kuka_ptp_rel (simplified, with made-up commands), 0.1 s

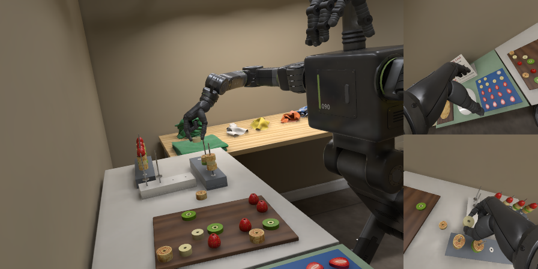R joints 84 92 -81 128 -112 55 -110, 408 -339 194, 13 36 -92, 94 -33 0, 14, tips 15 27 124, 16 68 125, 6 45 63, -10 42 56, -22 42 51. L joints 118 62 -56 104 91 -115 40, 361 327 484, 0 0 -100, -100 1 0, 96, tips 15 12 123, 21 -106 124, 4 -106 125, -13 -107 122, -28 -104 102. Torso joints 336. Base. Camera 785 761 480, -33 -91 -23, -92 37 -13

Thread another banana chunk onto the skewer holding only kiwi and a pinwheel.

R: PTP_REL {A1 -0.29, A2 2.99, A3 0.02, A4 -0.10, A5 2.28, A6 -1.42, A7 -3.40}
R: GRIP(0.0)
